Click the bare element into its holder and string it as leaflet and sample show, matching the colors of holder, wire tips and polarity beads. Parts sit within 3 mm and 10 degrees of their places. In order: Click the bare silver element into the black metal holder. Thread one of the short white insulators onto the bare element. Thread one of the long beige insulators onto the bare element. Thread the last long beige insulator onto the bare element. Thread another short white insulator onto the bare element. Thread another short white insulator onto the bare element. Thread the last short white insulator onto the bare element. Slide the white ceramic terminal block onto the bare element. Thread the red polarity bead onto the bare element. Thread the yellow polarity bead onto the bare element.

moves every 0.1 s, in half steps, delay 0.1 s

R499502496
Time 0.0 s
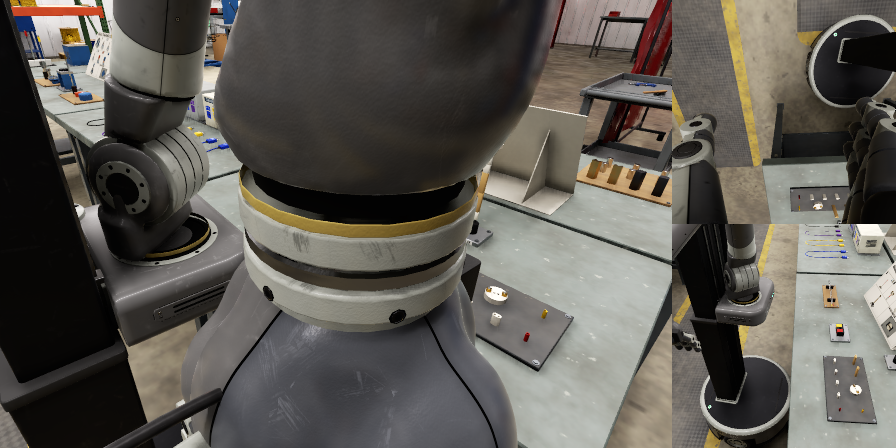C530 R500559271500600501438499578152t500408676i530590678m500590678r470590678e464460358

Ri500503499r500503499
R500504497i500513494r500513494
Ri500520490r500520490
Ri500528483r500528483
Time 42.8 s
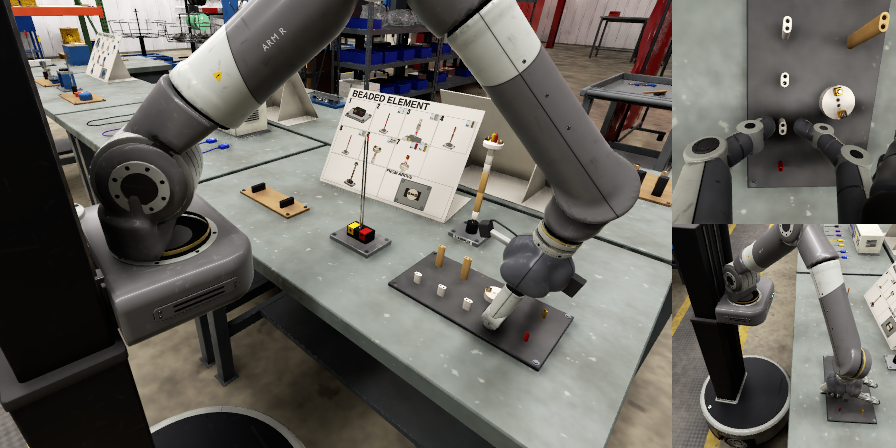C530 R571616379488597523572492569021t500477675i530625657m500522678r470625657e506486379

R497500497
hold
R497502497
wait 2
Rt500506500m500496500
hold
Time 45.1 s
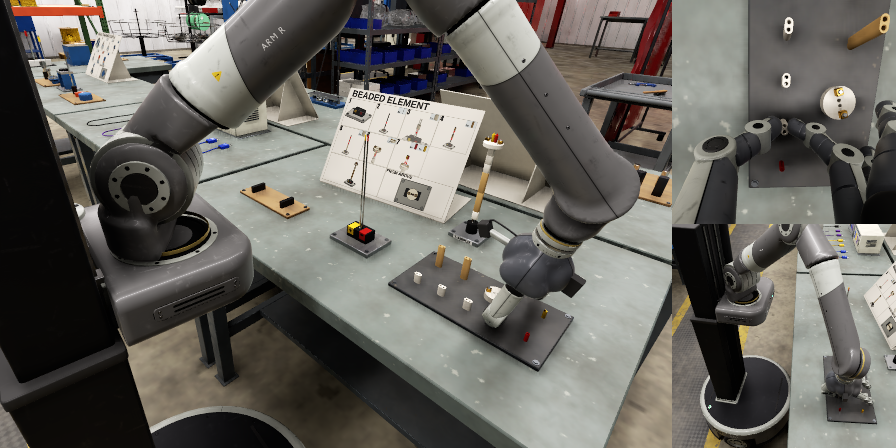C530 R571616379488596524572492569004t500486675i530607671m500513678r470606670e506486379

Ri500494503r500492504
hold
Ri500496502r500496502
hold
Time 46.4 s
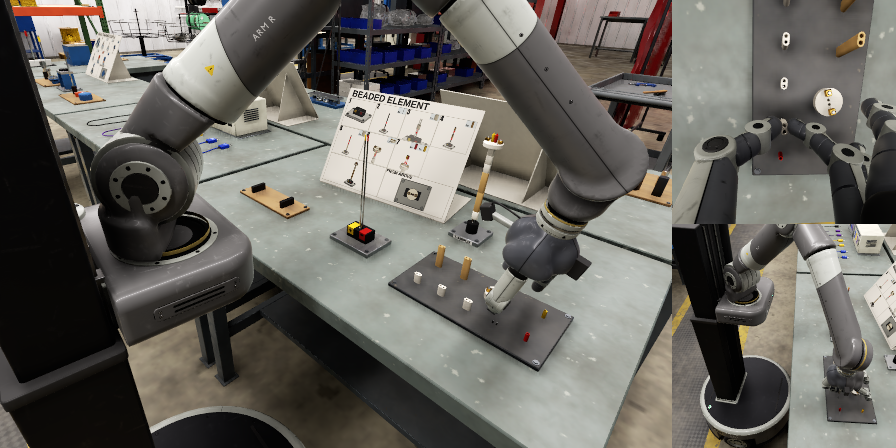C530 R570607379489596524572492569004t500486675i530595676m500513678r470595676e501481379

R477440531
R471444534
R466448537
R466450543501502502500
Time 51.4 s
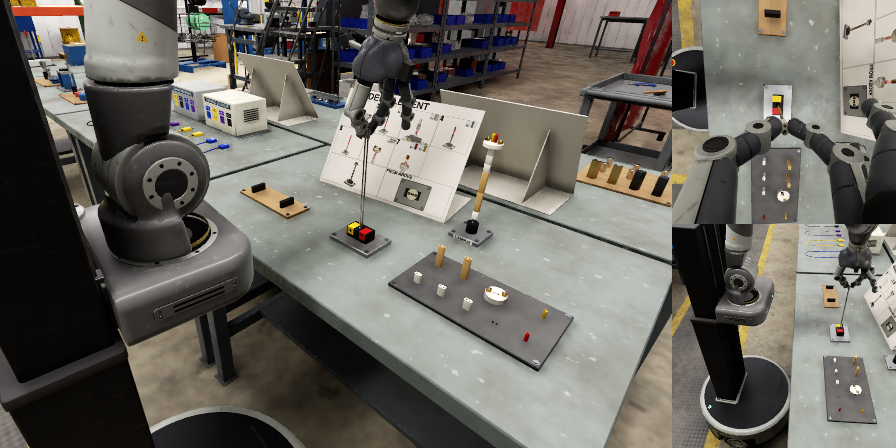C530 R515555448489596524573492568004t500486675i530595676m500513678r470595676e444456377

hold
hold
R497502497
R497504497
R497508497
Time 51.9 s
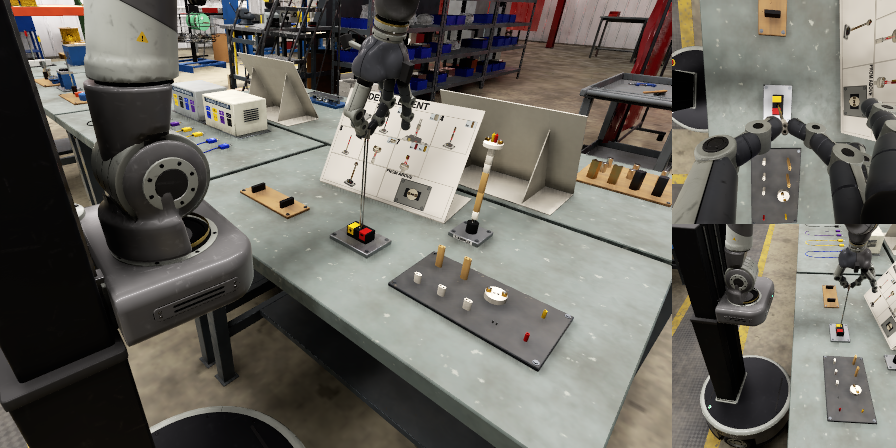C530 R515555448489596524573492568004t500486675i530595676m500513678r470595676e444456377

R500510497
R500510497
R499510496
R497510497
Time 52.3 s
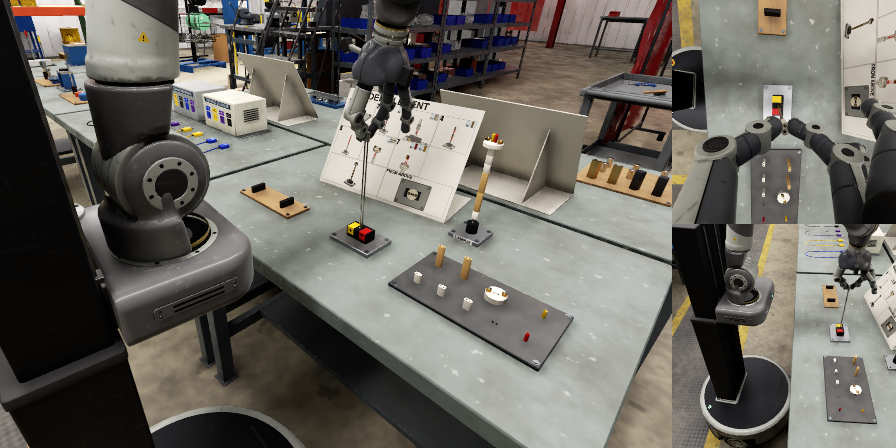C530 R515557448489596524573492568004t500486675i530595676m500513678r470595676e445456378

R497508497
R497508497
hold
hold
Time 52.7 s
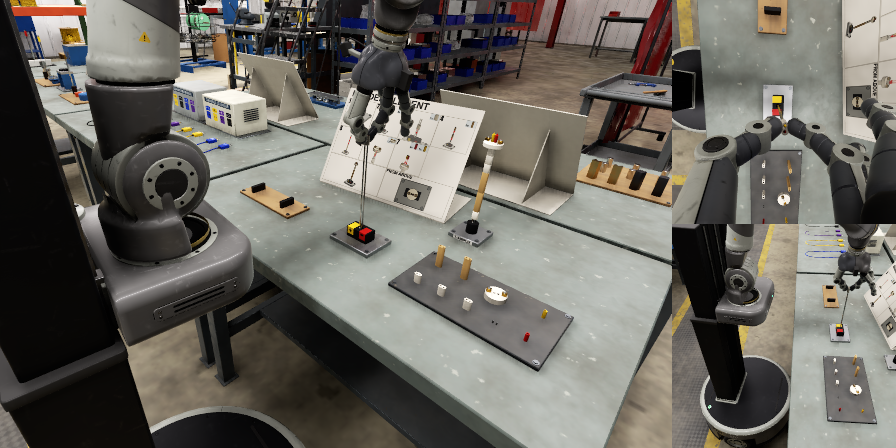C530 R515559448489596524573492568004t500486675i530595676m500513678r470595676e445456378

hold
Rt500502499m500495498
Rt500501500m500499500
Rt500498500m500501500
Rt500497500m500503500
Rt500496500m500504500
Rt500492500i500509496m500508500r500508496
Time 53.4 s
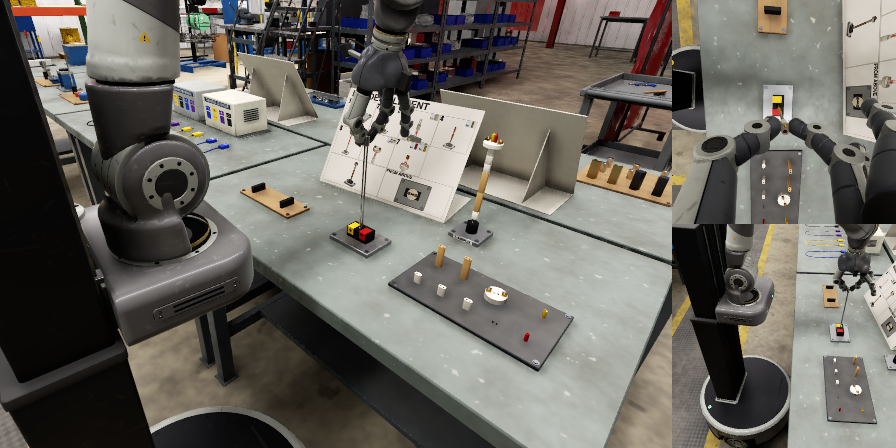C530 R515559448489596524573492568007t500484676i530595676m500515678r470595676e445456378

Rt500490500i500516492m500509500r500519490
Ri500517491r500520488
Ri500516489r500516489
Ri500514489r500511491
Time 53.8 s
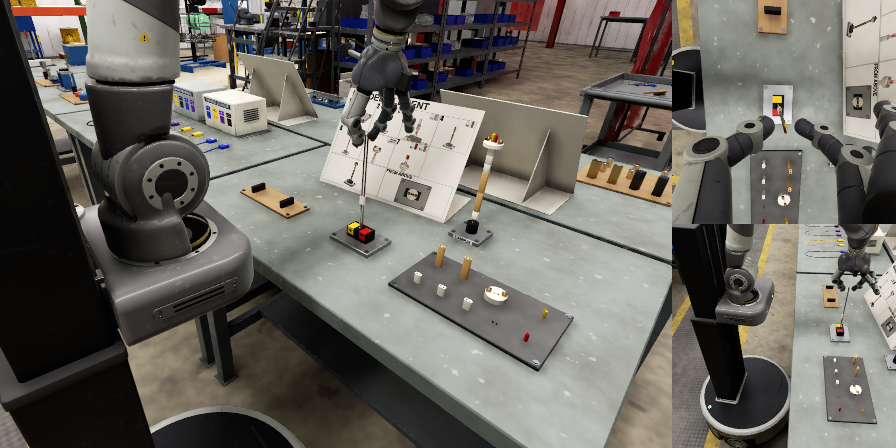C530 R515559448489596524573492568025t500475676i530609669m500524678r470611668e445456378

Ri500511491r500509493
Rt500499500r500506495
R502502496i500504497
R506500489r500501499
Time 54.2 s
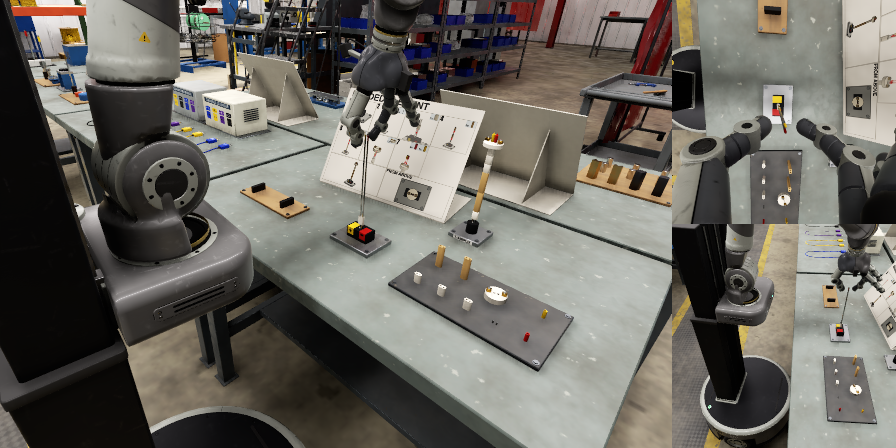C530 R515559448489596524573492568028t500473676i530623658m500525678r470623658e445456378

R514500482r500501499
R517498477r500501499
R517498477
R514498480
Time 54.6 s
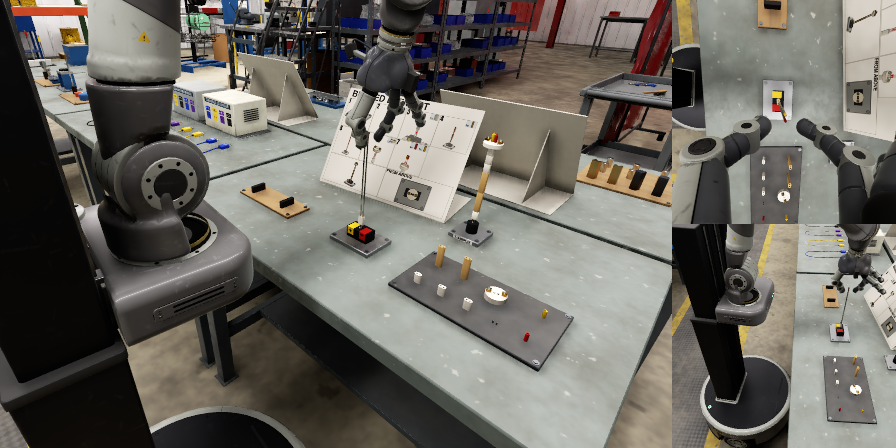C530 R518558446489596524573492568029t500473676i530625657m500525678r470624657e446456378

R509498486
hold
hold
hold
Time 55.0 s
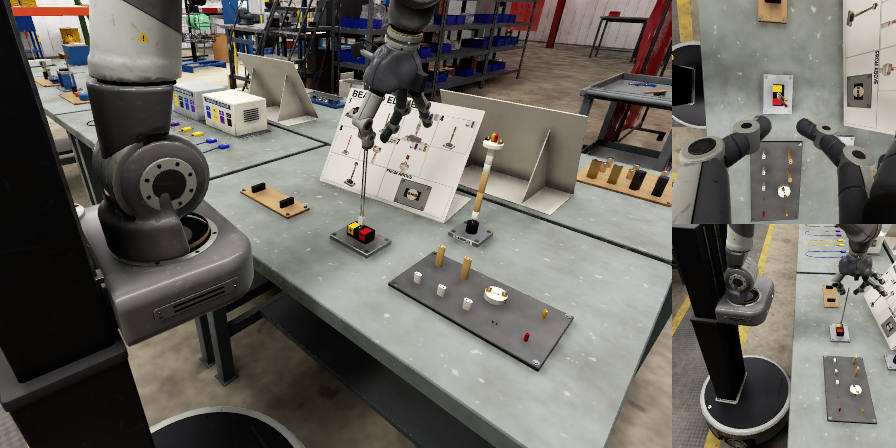C530 R520558443489596524573492568029t500473676i530625657m500525678r470625657e447456378

R503502495t500501500m500499500
R506506492
R515510487
R522516483
R531522478
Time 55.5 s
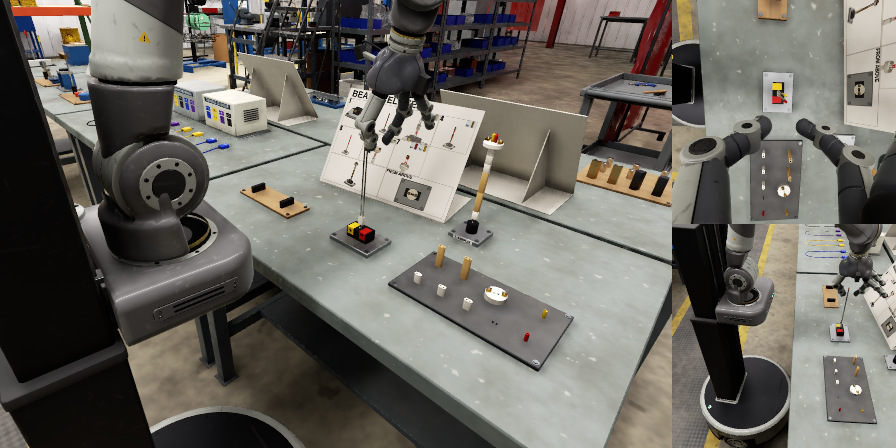C530 R522559442489596524573492568027t500474676i530625657m500524678r470625657e448456379

R537530473
R542536472
R544538472
R544540472
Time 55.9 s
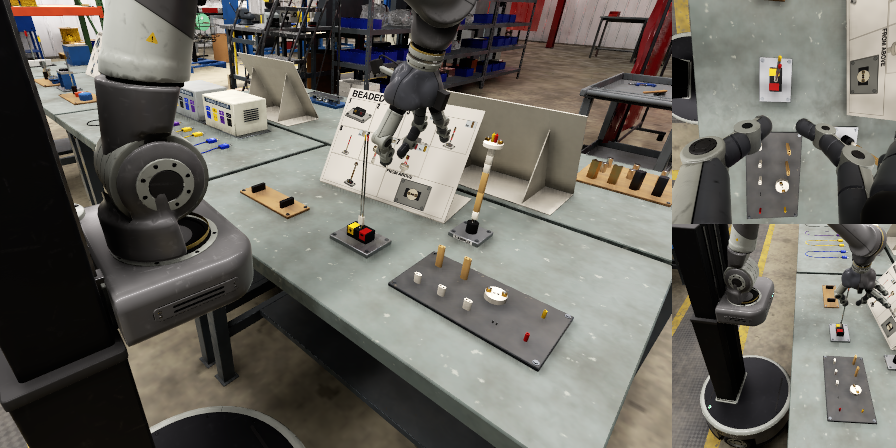C530 R531566436488596524573492568027t500474676i530625657m500524678r470625657e457459384

R543544470
R542546472
R540548476
R537550475
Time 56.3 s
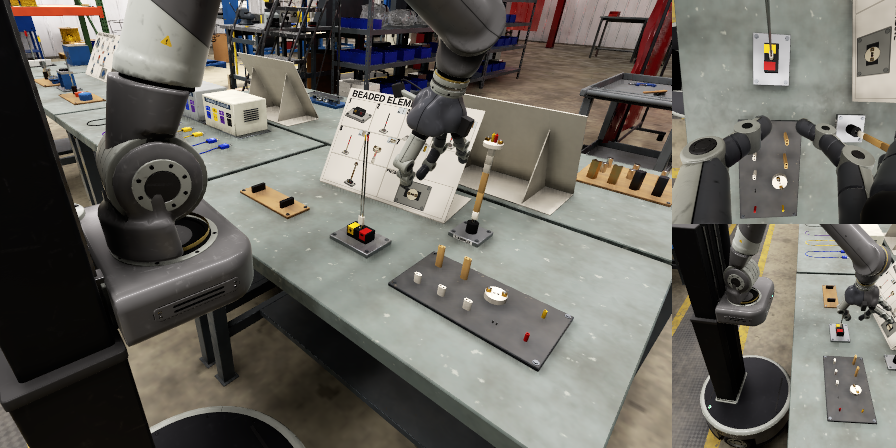C530 R540575431488596524573492568027t500474676i530625657m500524678r470625657e465461387

R536552477
R536552477
R533552479e564540534
R531554478
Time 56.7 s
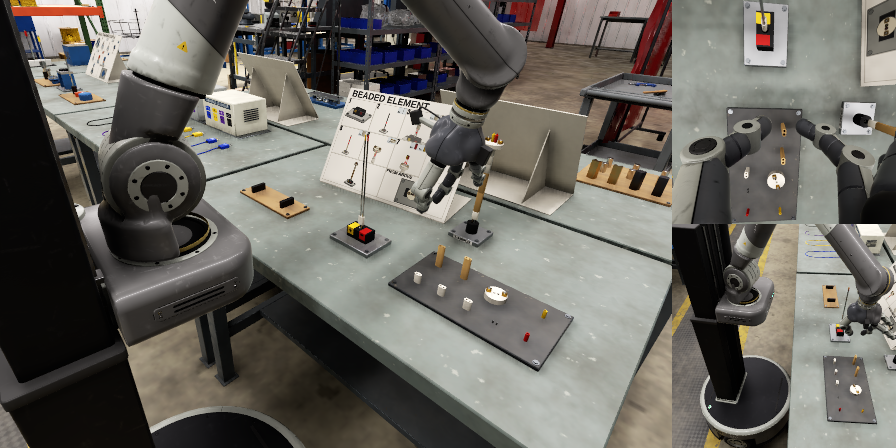C530 R550587426488596524573492568027t500474676i530625657m500524678r470625657e478467391

R528556481
R521562482
R514564485
R508560491
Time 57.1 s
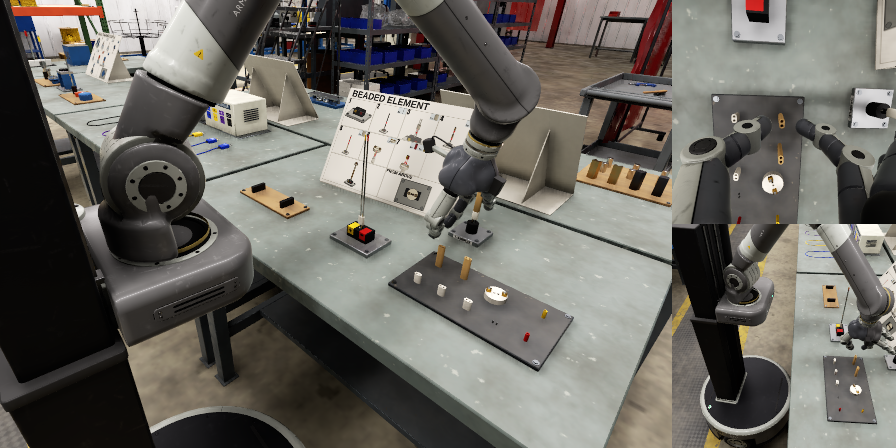C530 R555600422488596524573492568027t500474676i530625657m500524678r470625657e487474393

R502556496
R499546498
R497536500
R497524500
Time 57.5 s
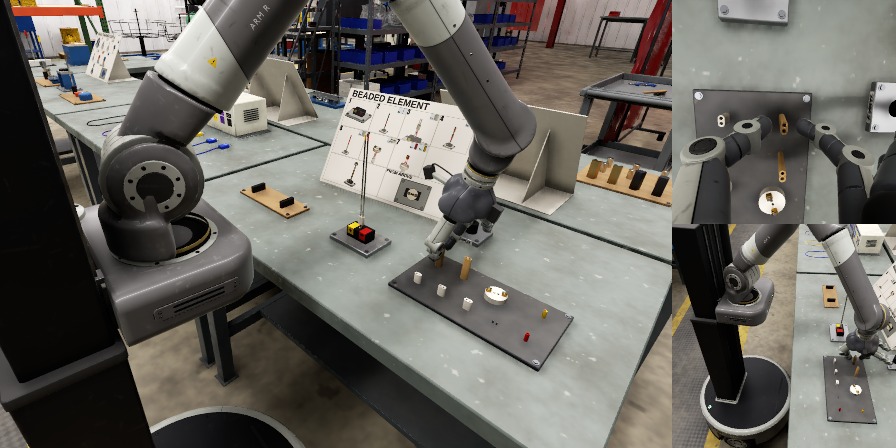C530 R556611422488596524573492568027t500474676i530625657m500524678r470625657e492477395

R496516498
hold
hold
R499500498
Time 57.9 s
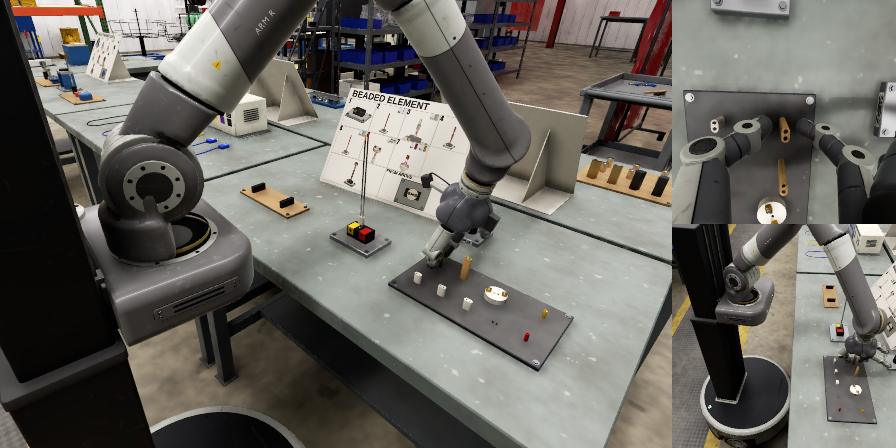C530 R556614422488596524573492568027t500474676i530625657m500524678r470625657e494479395

hold
Rt500504500m500495500
Rt500505500m500494500
Rm500494500
Rt500505500m500494500
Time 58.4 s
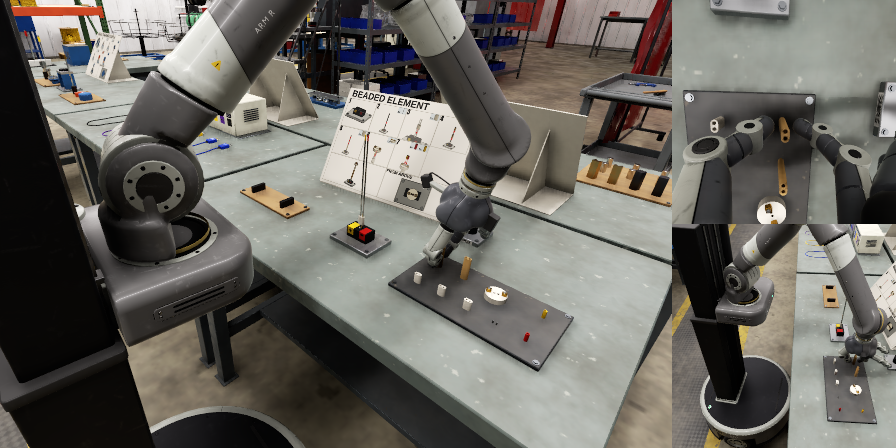C530 R556614422489596524573492568019t500477676i530625657m500520678r470625657e494479395

Rt500505500m500494500
Rm500494499
Rt500505500m500494499
Rt500504500m500494500
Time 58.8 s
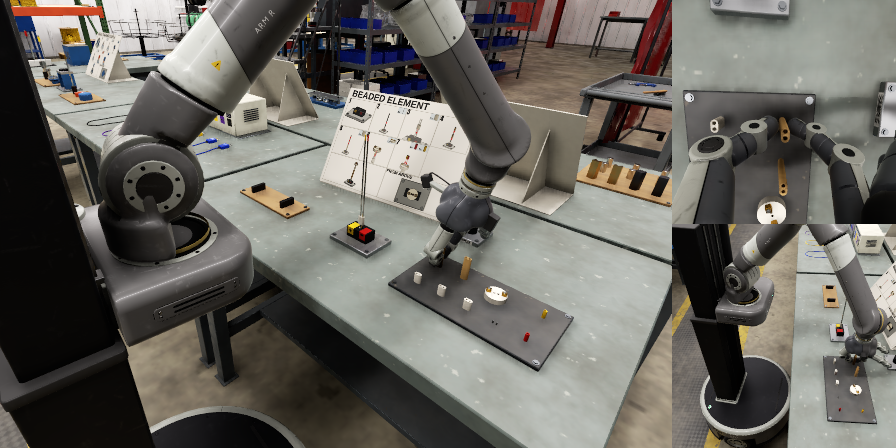C530 R556614422489596524573492568008t500482676i530625657m500513678r470625657e494479395

Rt500499500m500499500
Rt500502499i500498502m500496498r500498502
R497502497t500505497i500493506m500491495r500493506
Rt500506498m500492496r500493506
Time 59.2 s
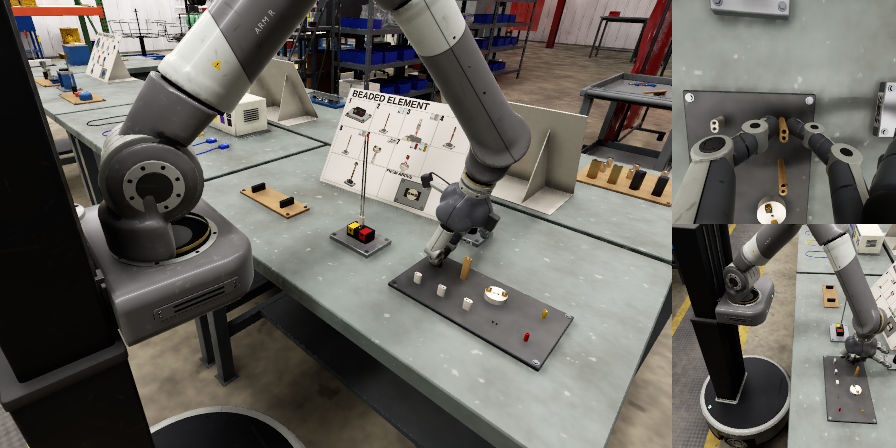C530 R556614422489596524573492568005t500483676i530624657m500511678r470624658e494479395

Rt500506498i500493506m500492497r500492506
Ri500492506r500492506
Ri500492506r500492506
Ri500492506r500492505
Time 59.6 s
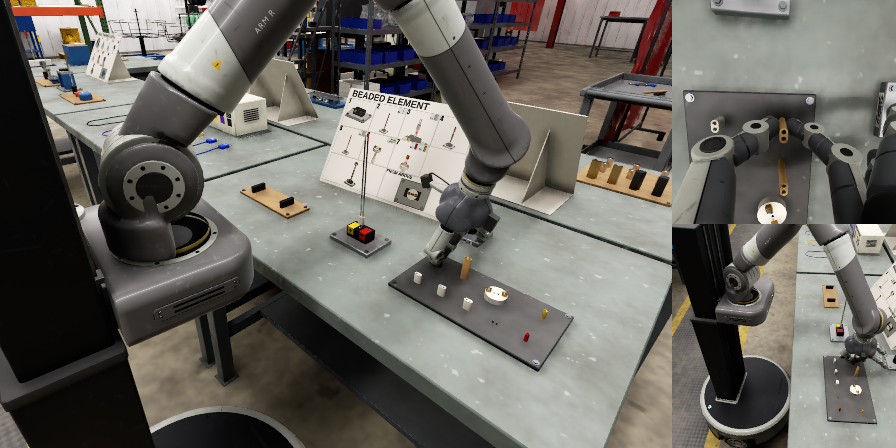C530 R556614422489596524573492568004t500484675i530614666m500511678r470614665e494479395

Ri500492505r500492505
Rr500492505
Ri500497502r500492505
Ri500496502r500492504
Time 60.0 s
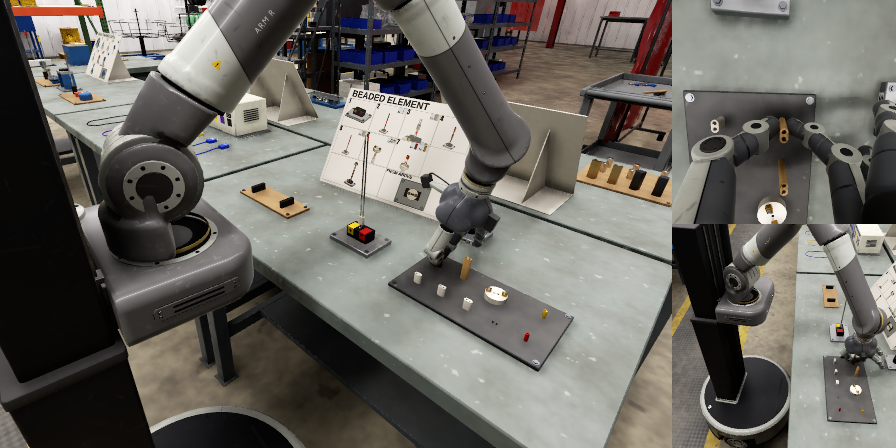C530 R556614422489596524573492568004t500484675i530605672m500511678r470604672e494479395

hold
Ri500498501r500496502
Ri500497501r500496501
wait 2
R500498497i500496502
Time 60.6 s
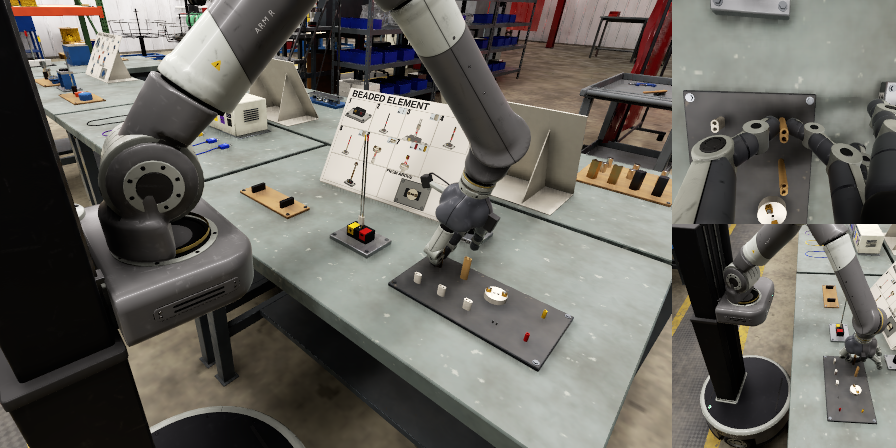C530 R556614422489596524573492568004t500484675i530600674m500511678r470594676e494479395

R500490497
R497478497i500496502
R496466498
R496452498
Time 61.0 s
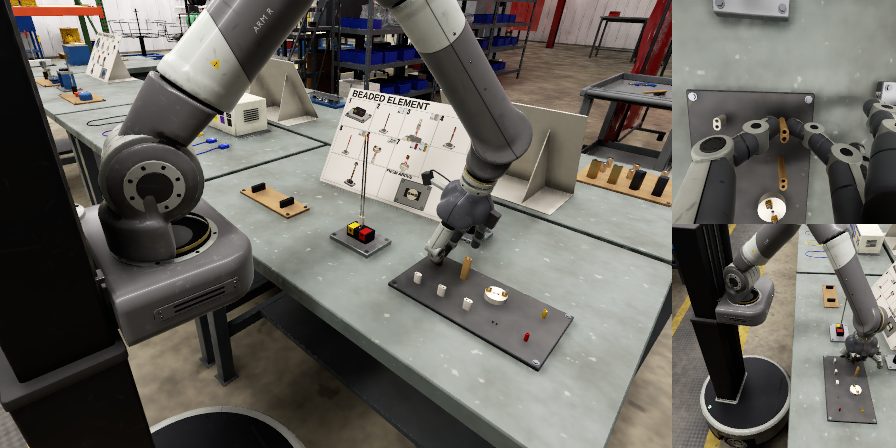C530 R556612422489596524573492568004t500484675i530597676m500511678r470594676e492477395

R493442501
R486436502
R477432504
R474432507
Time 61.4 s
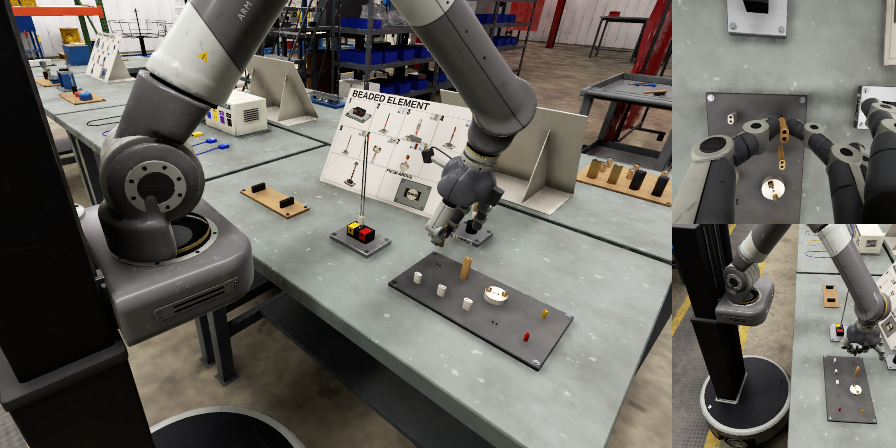C530 R554600422489596524573492568004t500484675i530595676m500511678r470594676e485472392

R471434509
R470436511
R468438512
R468438512
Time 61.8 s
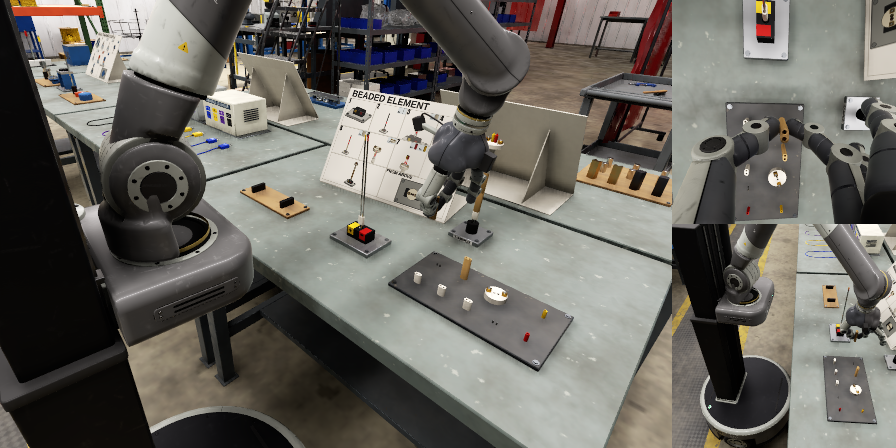C530 R548585425489597524573491568004t500484675i530595676m500511678r470594676e473465389

R470438511
R470440508
R467440508
R465440509
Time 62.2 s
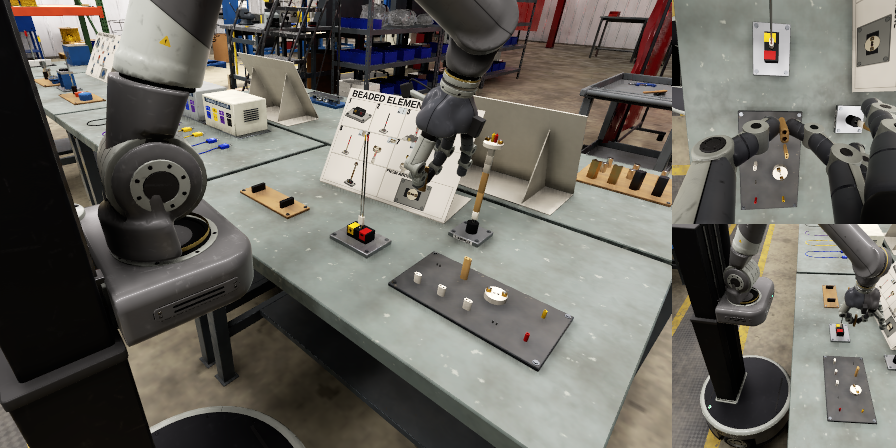C530 R542571428489597524573491568004t500484675i530595676m500511678r470594676e463460385

R464438510
R464440513
R461444519
R456456525
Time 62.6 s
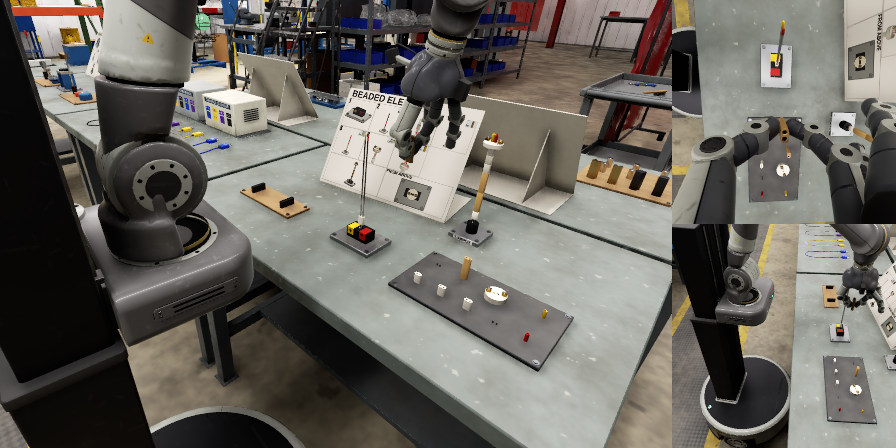C530 R534557431489597524573491568004t500484675i530595676m500511678r470594676e453457380

R454468532
R454484538
R456496538
R464502534
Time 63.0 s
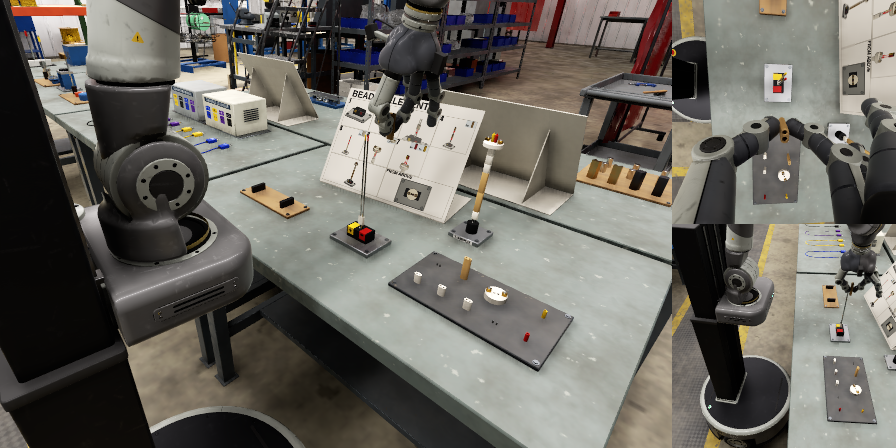C530 R524550438489597524573492568004t500484675i530595676m500511678r470594676e446456377

R474504528
R482502519
R489500509
R494500502
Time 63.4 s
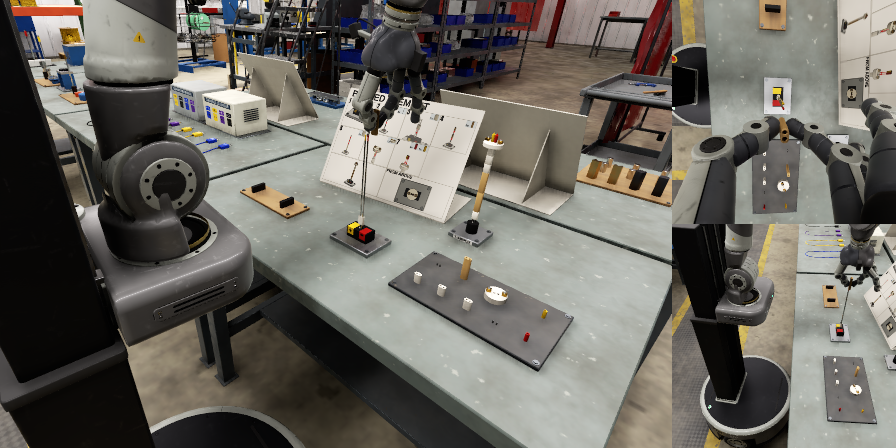C530 R518550445489597523573492568004t500484675i530595676m500511678r470594676e444456376

hold
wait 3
R497500497
R496500498
R496500501
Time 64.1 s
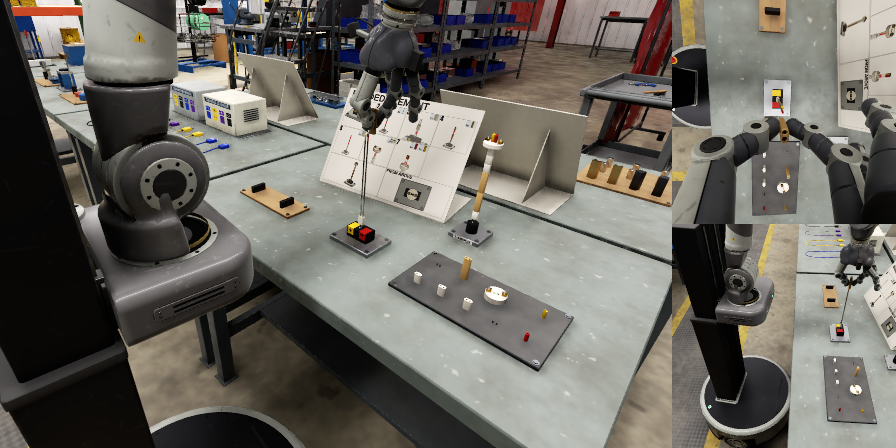C530 R518550446489596524573492568004t500484675i530595676m500511678r470594676e444456376

R495500504
R494500505
R493500504
R494500502
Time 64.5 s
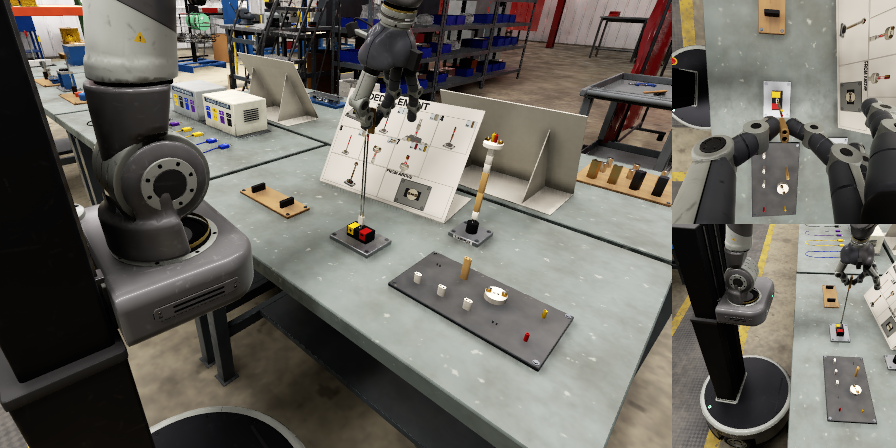C530 R517550447489596524573492568004t500484675i530595676m500511678r470594676e444456377

R494502502
R494502502
R494504502
R494506502
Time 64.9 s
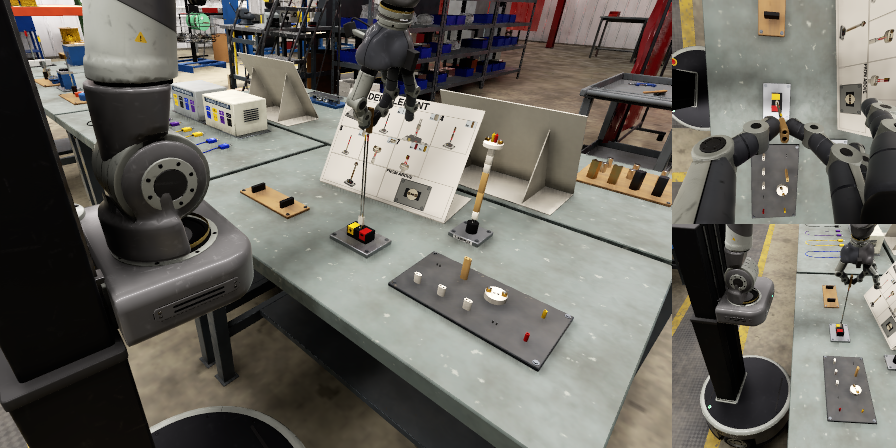C530 R516550448489596524573492568004t500484675i530595676m500511678r470594676e444456377

R494508500
R497508497
R500508497
R500508497
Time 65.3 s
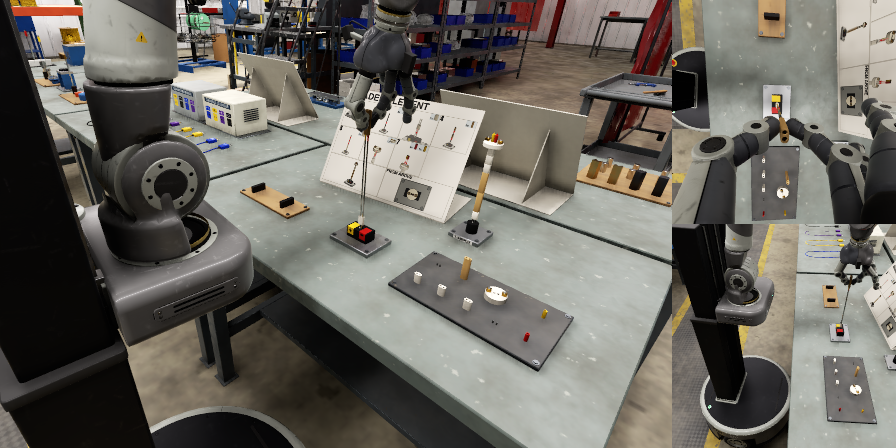C530 R515551449489596524573492568004t500484675i530595676m500511678r470594676e444456377

R497508497
R497508497
R499508498
R499508498
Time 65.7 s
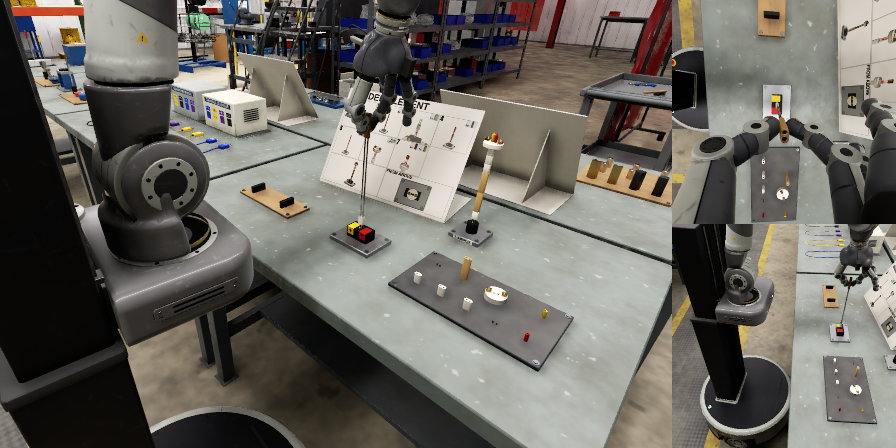C530 R515553449489596524573492568004t500484675i530595676m500511678r470594676e444456377

hold
hold
hold
R499502496
